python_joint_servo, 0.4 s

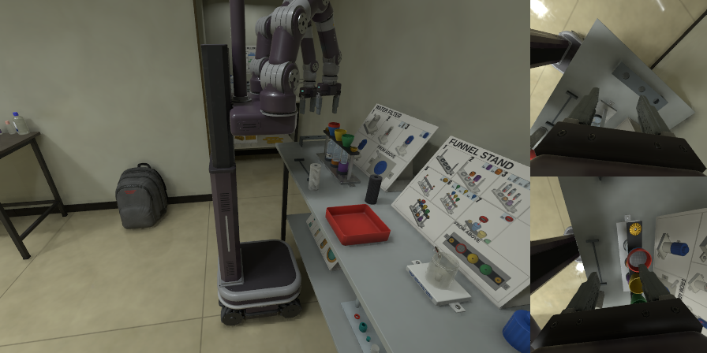R joints -44 15 31 95 0 38 129, 336 75 258, 1 0 -100, 100 9 1, 69. L joints 25 8 37 115 0 19 -85, 318 307 209, 0 0 -100, 87 50 0, 67. Torso joints 830. Base. Camera -114 -1056 533, 13 88 -46, 99 -14 0
right.servo_j([-0.764, 0.264, 0.548, 1.651, -0.005, 0.667, 2.247])
right.gripper.move(0.069)
left.servo_j([0.429, 0.147, 0.646, 2.014, 0.006, 0.335, -1.481])
left.gripper.move(0.067)
torso.move(0.830)
base.move(0.000, 0.000, 0.000)

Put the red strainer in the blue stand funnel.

right.servo_j([-0.792, 0.221, 0.544, 1.686, -0.001, 0.687, 2.272])
left.servo_j([0.433, 0.154, 0.644, 2.004, -0.007, 0.336, -1.472])
